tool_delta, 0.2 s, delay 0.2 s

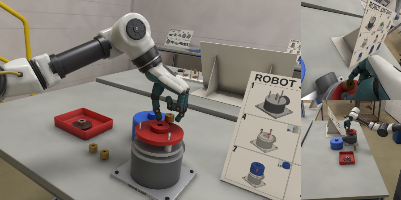R 64 235 556, 0 100 0, 100 0 -1, 18, tips 15 24 124, 15 70 125, 6 44 74, -10 40 66, -22 39 60. Base. Camera 387, 3 33 94, 100 -8 0

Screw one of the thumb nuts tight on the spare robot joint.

R501500499500501455501t500500500i500500500m500500500r500500500l500500499 B500500500
